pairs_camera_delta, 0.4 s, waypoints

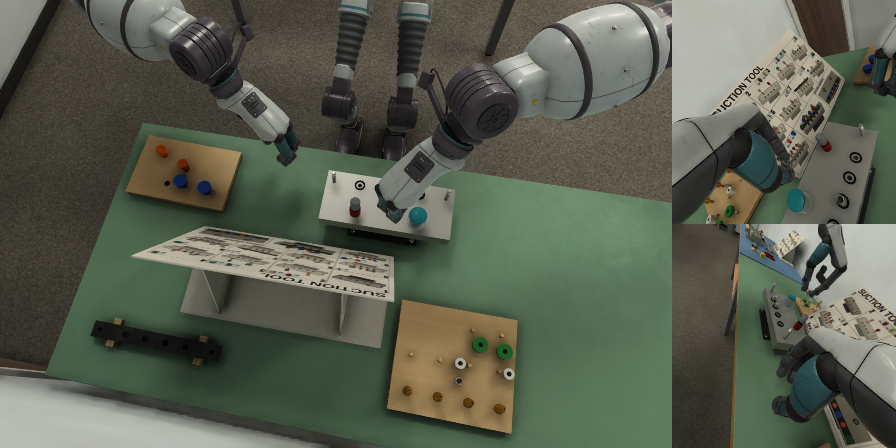R -128 -168 1003, 3 36 93, 73 63 -26, 32, tips 21 32 153, 34 84 155, 9 85 154. L 116 -34 861, 4 37 93, 73 -64 23, 1, tips 23 -41 153, 25 -71 155, 9 -56 81. Base. Camera 1772, -3 -36 -93

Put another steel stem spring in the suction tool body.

R: position x=+0 y=+0 z=+0 grip=+1 thumb thumb_x=+0 thumb_y=+0 thumb_z=+0 index index_x=+0 index_y=+0 index_z=+0 | L: position x=-22 y=-64 z=+33 rotation rx=+0.9 ry=+3.3 rz=+8.8 grip=-1 thumb thumb_x=+2 thumb_y=-6 thumb_z=-1 index index_x=+1 index_y=+7 index_z=-2 middle middle_x=+0 middle_y=+0 middle_z=+0
